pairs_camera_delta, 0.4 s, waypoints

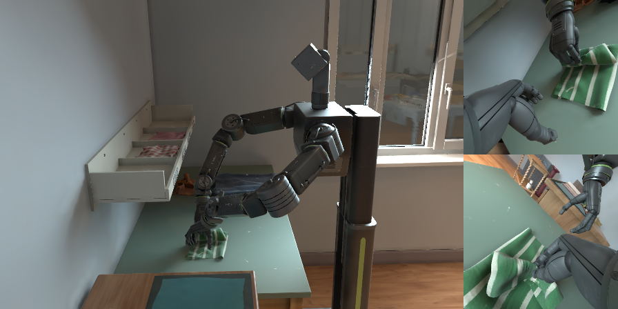R -101 319 1658, 2 95 31, 4 31 -95, 0, tips 10 29 105, 17 41 105, 5 42 107, -11 39 103, -23 40 92. L -110 326 1489, 2 95 31, 82 16 -55, 60, tips 12 -3 104, 18 -75 105, 3 -75 105, -11 -75 102, -23 -77 91. Base. Camera 867, -2 -95 -31

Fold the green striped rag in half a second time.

R: position x=+1 y=+13 z=-17 rotation rx=-0.2 ry=+0.2 rz=-0.6 grip=-1 thumb thumb_x=+4 thumb_y=+23 thumb_z=-8 index index_x=-1 index_y=-13 index_z=-6 middle middle_x=+0 middle_y=-8 middle_z=-4 ring ring_x=+0 ring_y=-1 ring_z=-1 little little_x=+0 little_y=+0 little_z=+0 | L: position x=+0 y=+0 z=+0 grip=+1 thumb thumb_x=+0 thumb_y=+0 thumb_z=+0 index index_x=+0 index_y=+0 index_z=+0 ring ring_x=+0 ring_y=+0 ring_z=+0 little little_x=+0 little_y=+0 little_z=+0 | base forward=+0 left=+0 turn_left=+0.0
